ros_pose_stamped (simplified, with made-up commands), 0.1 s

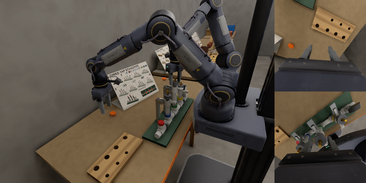R 305 42 265, 0 0 -100, -48 -88 0, 51. L 522 418 241, 0 0 -100, -30 95 -1, 56. Base. Camera 19 824 628, 53 -72 -45, -83 -55 -9
right_pose: {position: {x: 0.3053, y: 0.0418, z: 0.2647}, orientation: {x: -0.969, y: 0.246, z: 0.000, w: 0.001}}
right_gripper: {position: 0.0512}
left_pose: {position: {x: 0.5222, y: 0.4184, z: 0.2411}, orientation: {x: -0.152, y: 0.988, z: -0.003, w: 0.001}}
left_gripper: {position: 0.0563}
base: {forward: 0.0000, left: 0.0000, turn_left: 0.000}

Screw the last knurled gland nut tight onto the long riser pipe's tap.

right_pose: {position: {x: 0.3046, y: 0.0417, z: 0.2641}, orientation: {x: -1.000, y: -0.009, z: 0.001, w: 0.001}}
left_pose: {position: {x: 0.5221, y: 0.4186, z: 0.2412}, orientation: {x: -0.152, y: 0.988, z: -0.003, w: 0.001}}
base: {forward: -0.0001, left: 0.0000, turn_left: 0.000}
